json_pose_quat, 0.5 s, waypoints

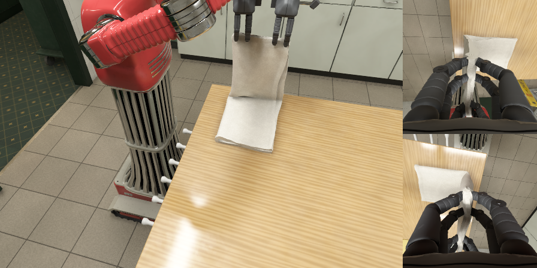R 422 3 1167, 0 1 -100, -17 99 1, 2, tips 19 -14 146, 18 4 146, -18 1 146, -18 -15 146. L 554 -3 1168, 0 -6 -100, 0 -100 6, 1, tips 18 13 146, 18 -4 146, -18 -4 146, -18 14 145. Camera 550 -923 1641, -21 67 -72, 96 27 -3
{"right": {"position": [0.422, 0.003, 1.167], "rotation": [0.002, -0.083, 0.997, 0.004], "gripper": 0.002, "thumb": [0.019, -0.014, 0.146], "index": [0.018, 0.004, 0.146], "middle": [-0.018, 0.001, 0.146], "ring": [-0.018, -0.015, 0.146]}, "left": {"position": [0.554, -0.003, 1.168], "rotation": [0.031, 1.000, 0.000, -0.001], "gripper": 0.001, "thumb": [0.018, 0.013, 0.146], "index": [0.018, -0.004, 0.146], "middle": [-0.018, -0.004, 0.146], "ring": [-0.018, 0.014, 0.145]}}

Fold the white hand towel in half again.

{"right": {"position": [0.423, -0.084, 1.078], "rotation": [0.001, -0.032, 0.999, 0.002], "gripper": 0.000, "thumb": [0.018, 0.017, 0.127], "index": [0.018, -0.038, 0.112], "middle": [-0.018, -0.040, 0.110], "ring": [-0.018, 0.029, 0.116]}, "left": {"position": [0.554, -0.089, 1.078], "rotation": [0.125, 0.992, -0.001, 0.002], "gripper": 0.000, "thumb": [0.018, -0.020, 0.126], "index": [0.018, 0.038, 0.111], "middle": [-0.018, 0.038, 0.111], "ring": [-0.018, -0.028, 0.116]}}
